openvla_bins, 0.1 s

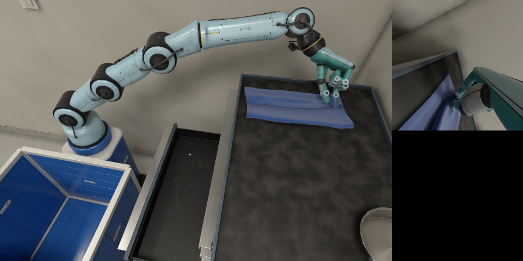R 437 -105 765, 4 98 20, 100 -4 -4, 0, tips 20 46 149, 20 65 151, 7 53 74, -12 51 67, -26 50 60. Camera 1529, -4 -65 -76

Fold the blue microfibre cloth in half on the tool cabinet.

128 128 128 128 128 128 0 128 116 130 126 141 130 128 127 132 128 126 132 127 128 130
